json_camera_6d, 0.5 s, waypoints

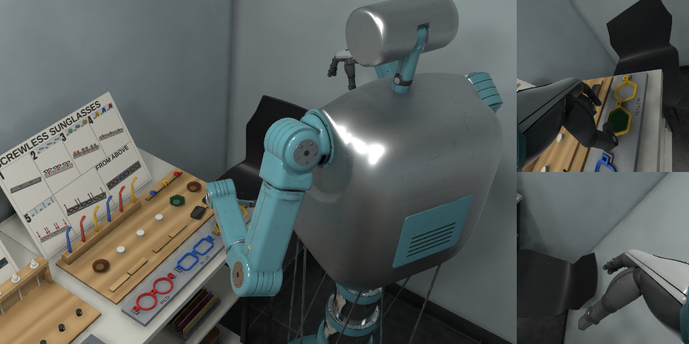R 251 -268 1808, -6 76 65, -45 -60 66, 96, tips 15 -12 123, 21 106 124, 4 106 125. L -108 131 1719, -3 75 66, 23 65 -73, 25, tips 16 -19 106, 16 -74 107, 6 -44 74. Base. Camera 1264, 7 -76 -65
{"right": {"position": [0.251, -0.268, 1.808], "rotation": [-0.892, 0.248, -0.378, -0.448, -0.604, 0.659], "gripper": 0.096, "thumb": [0.015, -0.012, 0.123], "index": [0.021, 0.106, 0.124], "middle": [0.004, 0.106, 0.125]}, "left": {"position": [-0.108, 0.131, 1.719], "rotation": [0.974, -0.127, 0.190, 0.226, 0.648, -0.728], "gripper": 0.025, "thumb": [0.016, -0.019, 0.106], "index": [0.016, -0.074, 0.107], "middle": [0.006, -0.044, 0.074]}, "base": [0.000, 0.000, 0.000]}

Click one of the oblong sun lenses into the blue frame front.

{"right": {"position": [0.250, -0.268, 1.808], "rotation": [-0.892, 0.248, -0.378, -0.448, -0.604, 0.659], "gripper": 0.096, "thumb": [0.015, -0.012, 0.123], "index": [0.021, 0.106, 0.124], "middle": [0.004, 0.106, 0.125]}, "left": {"position": [-0.133, 0.075, 1.771], "rotation": [0.665, -0.458, 0.590, 0.744, 0.471, -0.473], "gripper": 0.025, "thumb": [0.017, -0.019, 0.106], "index": [0.016, -0.074, 0.107], "middle": [0.006, -0.044, 0.074]}, "base": [0.000, 0.000, 0.000]}
